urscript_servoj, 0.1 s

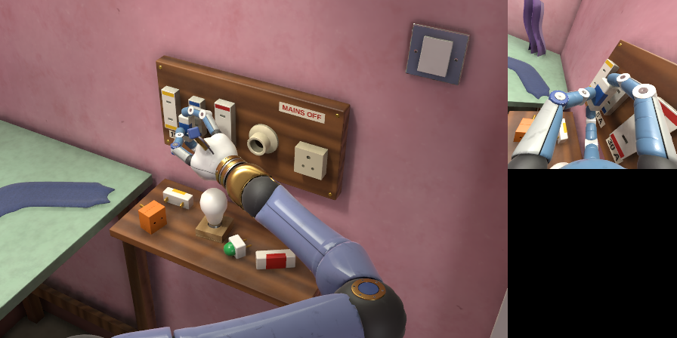R joints 52 92 80 105 42 13 -48, 627 219 1020, 45 89 1, 89 -45 1, 35, tips 0 -3 143, 33 15 149, -34 16 149. Torso joints 529. Camera -210 -335 1672, 72 35 -60, 43 -90 0
servoj([0.9023, 1.6043, 1.3985, 1.8387, 0.7351, 0.2254, -0.8318])
rq_move(192)
set_thumb([0.000, -0.003, 0.143])
set_index([0.033, 0.015, 0.149])
set_middle([-0.034, 0.016, 0.149])
set_torso([0.529])

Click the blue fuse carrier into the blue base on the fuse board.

servoj([0.8989, 1.6039, 1.3993, 1.8294, 0.7377, 0.2344, -0.8264])
rq_move(218)
set_index([0.022, 0.013, 0.147])
set_middle([-0.022, 0.014, 0.147])
